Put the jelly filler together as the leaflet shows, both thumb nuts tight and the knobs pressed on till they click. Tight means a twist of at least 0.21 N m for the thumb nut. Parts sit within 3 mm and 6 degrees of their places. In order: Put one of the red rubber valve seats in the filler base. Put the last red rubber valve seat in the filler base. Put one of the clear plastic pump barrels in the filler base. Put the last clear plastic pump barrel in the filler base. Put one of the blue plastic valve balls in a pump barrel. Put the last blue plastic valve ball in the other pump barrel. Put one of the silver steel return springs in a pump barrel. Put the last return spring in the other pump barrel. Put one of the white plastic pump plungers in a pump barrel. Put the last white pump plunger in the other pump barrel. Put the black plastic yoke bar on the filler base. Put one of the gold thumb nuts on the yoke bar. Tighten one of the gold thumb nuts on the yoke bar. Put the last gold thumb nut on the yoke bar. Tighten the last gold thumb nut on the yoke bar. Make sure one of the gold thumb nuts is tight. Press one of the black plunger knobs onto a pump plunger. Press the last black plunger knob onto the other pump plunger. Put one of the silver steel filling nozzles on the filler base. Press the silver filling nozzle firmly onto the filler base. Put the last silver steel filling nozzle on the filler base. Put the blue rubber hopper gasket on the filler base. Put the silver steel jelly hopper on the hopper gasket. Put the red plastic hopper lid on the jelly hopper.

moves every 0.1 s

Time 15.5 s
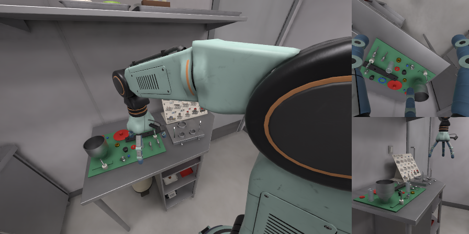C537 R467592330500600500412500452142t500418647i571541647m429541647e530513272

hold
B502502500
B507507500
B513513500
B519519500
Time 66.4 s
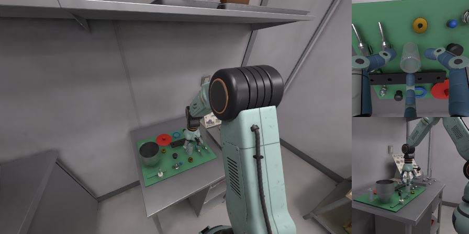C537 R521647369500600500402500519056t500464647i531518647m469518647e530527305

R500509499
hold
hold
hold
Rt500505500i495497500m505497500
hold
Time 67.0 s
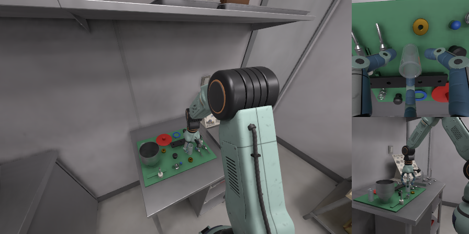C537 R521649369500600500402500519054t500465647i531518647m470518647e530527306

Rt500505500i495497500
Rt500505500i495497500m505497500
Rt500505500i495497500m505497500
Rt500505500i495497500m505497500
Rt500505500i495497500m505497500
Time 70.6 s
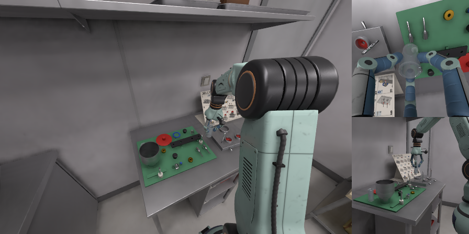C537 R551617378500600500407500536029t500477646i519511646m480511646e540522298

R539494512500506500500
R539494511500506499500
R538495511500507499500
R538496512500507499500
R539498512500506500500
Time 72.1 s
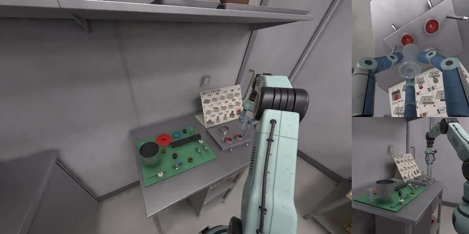C537 R610618396500600499425501566029t500477646i519511646m480511646e569544321

R506519502
R505519501
R503520501
R501519500
R499519500
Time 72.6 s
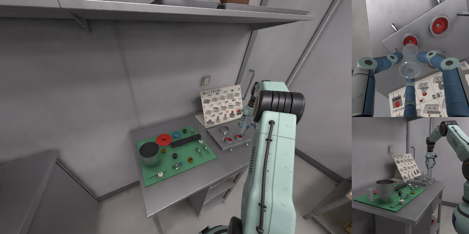C537 R612629397500600500425500566029t500477646i519511646m480511646e571547323

R499519500
R500519500
R500514500
hold
R499501499
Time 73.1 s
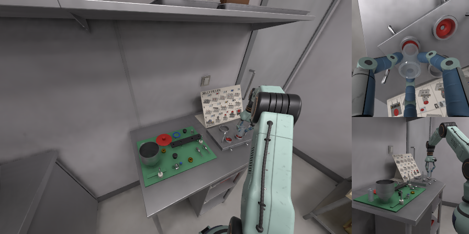C537 R612637397500600500425500566029t500477646i519511646m480511646e571549324

hold
R500500500
R500501501
R500503500
R500505500
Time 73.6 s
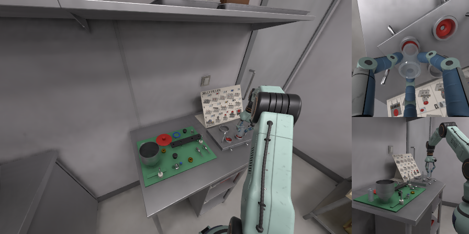C537 R612637397500600500425500566029t500477646i519511646m480511646e571549324

R501505500
R501505500
R500505500
R500505500
R500505500
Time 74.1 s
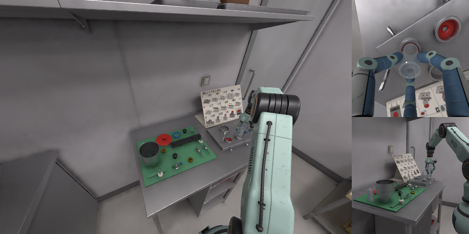C537 R612640397500600500425500566029t500477646i519511646m480511646e572550325

R500505500
R500505500
R500505500
R500505499
R500504499
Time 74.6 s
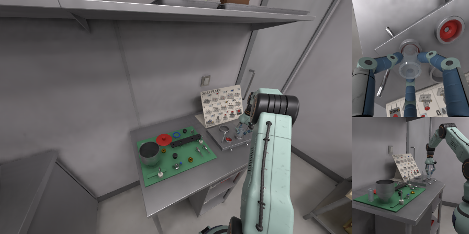C537 R612643397500600500425500566029t500477646i519511646m480512646e572551326

hold
R500504500
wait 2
R500502500t500505498i493496498m507496497
R500501500t500501500i499500500m501500500
Rt500498500i502501500m498501500
Rt500496500i503502500m497502500
Rt500489500i510505500m490505500
Rt500488500i511506500m489506500
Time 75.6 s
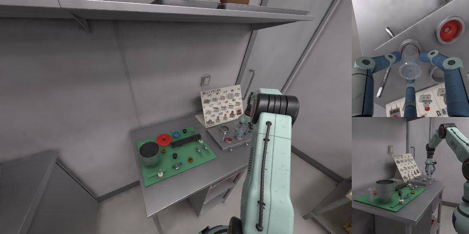C537 R612643397500600500425500566039t500472646i523513647m476514647e572551326

R500498500t500492501i508505500m492504500
R500489500
R500479500i501501500
R500474500
R500473500
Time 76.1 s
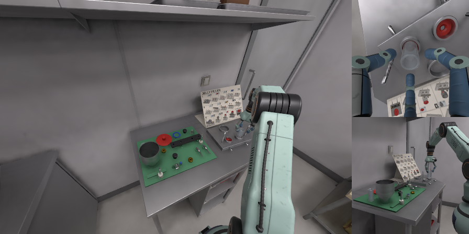C537 R612635397500600500425500566056t500464647i531518647m469518647e571549324

R500474500
R500475500
R500484500
R500493500
hold
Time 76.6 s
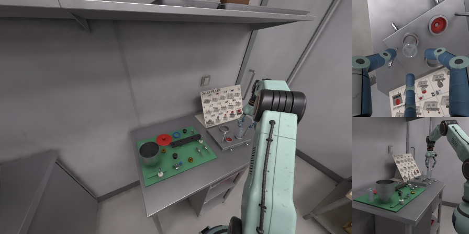C537 R612625397500600500425500566056t500464647i531518647m469518647e571546322

hold
R480500497500504500500
R460500494500509500500
R450498493500510500500
R451498493500510500500
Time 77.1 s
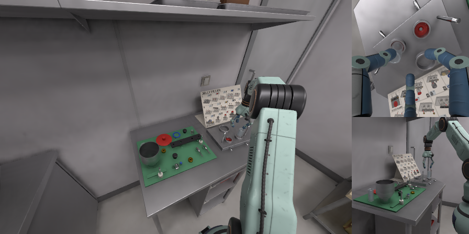C537 R598625395500600500432500573056t500464647i531518647m469518647e563540319

R453499493500511500500
R453500493499511500500
R452499493499510501500
R452498494500510501500
R452498493500510501500
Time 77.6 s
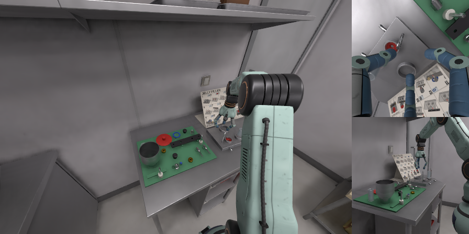C537 R572624392501600500448500586056t500464647i531518647m469518647e550532313

R453499493500511500500
R453499493500511500500
R452499493500510501500
R453499493500510501500
R453499493499510501500
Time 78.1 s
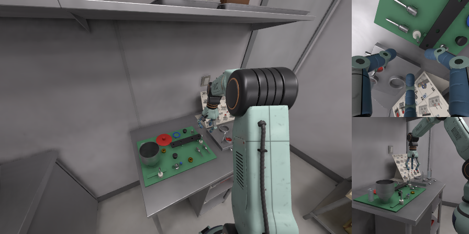C537 R546624388501600500466500594056t500464647i531518647m469518647e540528308

R452500493499510501500
R453500493500511501500
R453498493500511500500
R452498493500510500500
R452499493500510501500
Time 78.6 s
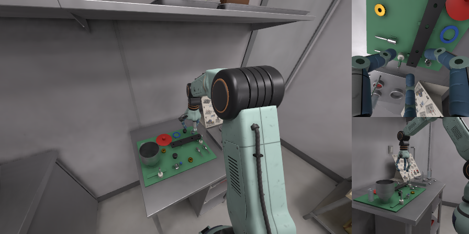C537 R520623385501600500486500599056t500464647i531518647m469518647e531527305

R452499493500511501500
R451499493500511501500
R451500494500510501500
R452500493500510501500
R453500493500510501500
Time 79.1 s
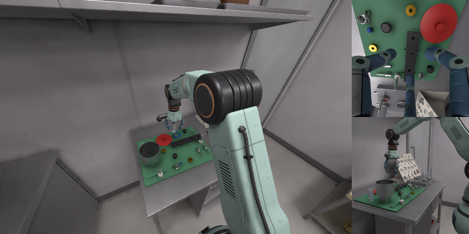C537 R493623381500600500506500600056t500464647i531518647m469518647e522529305

R453499493500510500500
R453499493500511500500
R452499494500511501500
R452499494500510501500
R453500493500510501500
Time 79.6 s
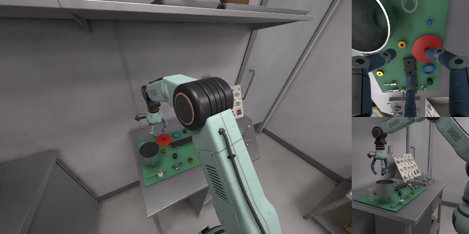C537 R467622378501600500526500597056t500464647i531518647m469518647e510534307

R456501492500510501500
R465503491500507501500
R476505490500504500500
R483507490500502500500
R487510491500502501500
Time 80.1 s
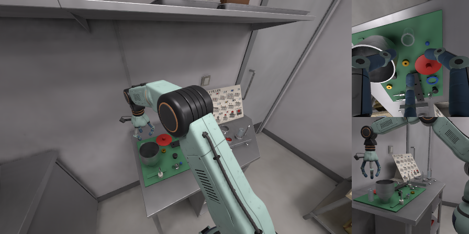C537 R450624373501600500537500593056t500464647i531518647m469518647e502539308

R491514494
R495518496
R498521498
R500521499
R500513500
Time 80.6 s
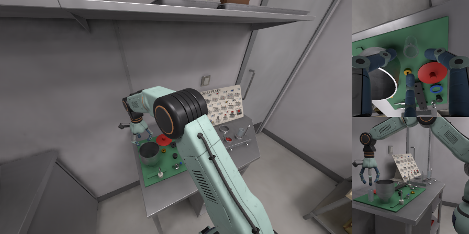C537 R447634371500600500538500593056t500464647i531518647m469518647e500541308

hold
hold
hold
R500505500
R500510500
R500512500
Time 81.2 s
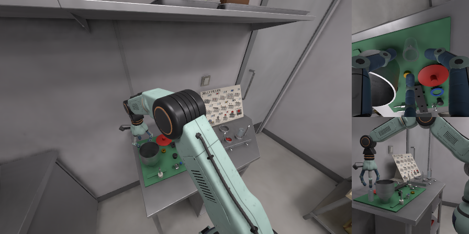C537 R447637371500600500538500593056t500464647i531518647m469518647e499542309

R500511501
R501511501
R501512500
R500513500
R500514500
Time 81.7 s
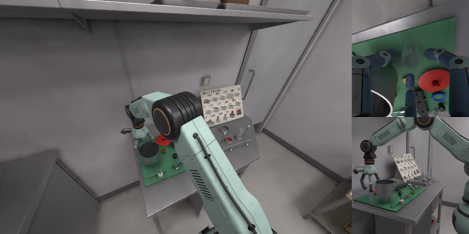C537 R447644371500600500538500593056t500464647i531518647m469518647e498544311

R500514500
R500514500
R500508500
R500503500
hold
hold
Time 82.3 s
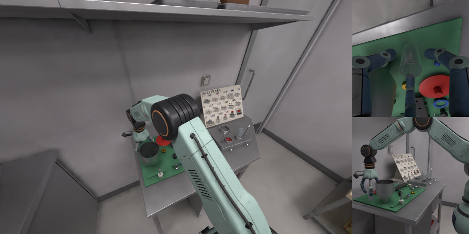C537 R447649371500600500538500593056t500464647i531518647m469518647e497546312

Rt500506500i496497500m504498500
hold
Rt500506500i496497500m504498500
Rt500506500i496498500m504498500
Rt500506500i496498500m504498500
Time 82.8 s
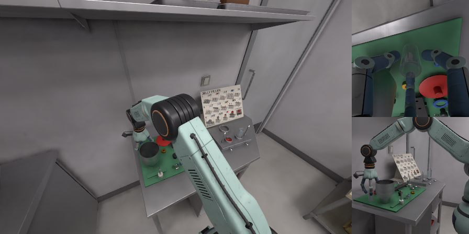C537 R447649371500600500538500593043t500473647i526515647m473515647e497546312

Rt500506500i496498500m504498500
Rt500506500i496498500m504497500
Rt500506500i496498500m504497500
Rt500506500i496498500m504497500
Rt500502500i499500500m501500500
Rt500505497i494496497m506497497
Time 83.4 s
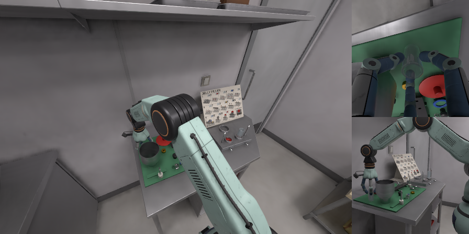C537 R447649371500600500538500593032t500479648i522513647m477513647e497546312

R500500500t500509496i489493495m511494495
Rt500512494i485491493m515491493
Rt500511495m514492494
hold
hold
